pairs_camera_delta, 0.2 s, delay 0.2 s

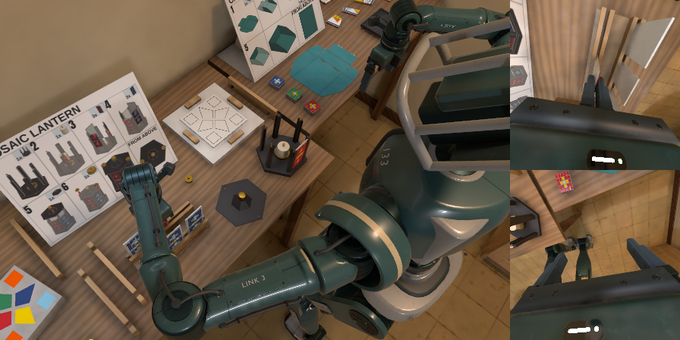R 350 -267 1123, -6 51 86, 74 -56 38, 110. L -252 125 993, -6 51 86, 73 60 -31, 5. Base. Camera 1039, 6 -51 -86

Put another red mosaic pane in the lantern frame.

L: position x=+3 y=-19 z=-29 grip=-4 | base forward=+0 left=+0 turn_left=+0.0
